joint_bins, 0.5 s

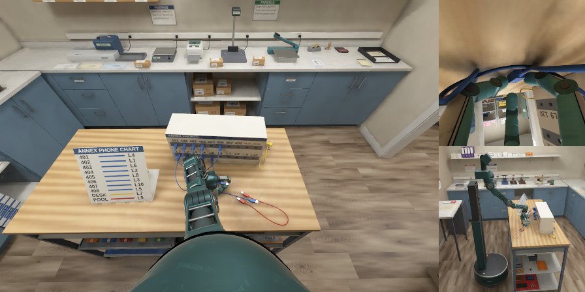R joints -15 36 38 -20 -102 49, 533 -30 24, 26 -69 -67, 86 -15 49, 27, tips 0 -16 154, 25 14 153, -18 10 153. Torso joints 842. Base. Head 0 50. Camera 107 0 833, 64 0 -77, 0 -100 0

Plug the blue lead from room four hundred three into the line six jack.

128 122 150 127 113 122 46 128 128 128 128 128 128 128 128 128 118 128 128 128 128 128
